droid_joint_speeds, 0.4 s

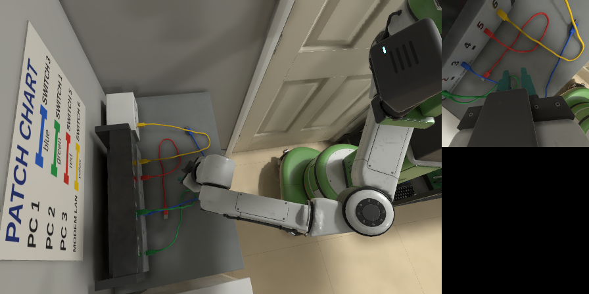R joints -82 71 104 89 -80 -52 20, 807 205 113, 39 -20 -90, -47 -88 0, 25. Torso joints 540. Base. Camera 779 457 919, -9 -41 -91, -99 -4 12

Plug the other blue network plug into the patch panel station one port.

[0.03, -0.12, 0.26, 0.16, -0.07, -0.08, 0.83, 0.74, 0.001, 0.000, 0.000, 0.000]
